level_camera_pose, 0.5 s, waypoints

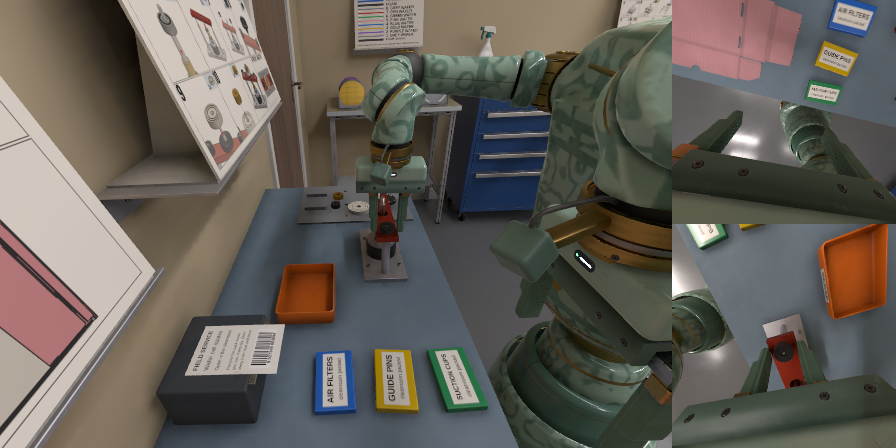R 79 310 494, -1 100 0, -100 -1 8, 36. L 183 246 168, 0 100 0, -1 0 100, 110. Base. Camera 434, -2 53 85, 100 4 0
R520578374499600500400499508036 L546562292500600500499500600110 B500500500

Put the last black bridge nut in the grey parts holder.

R520578374499600500412499547015
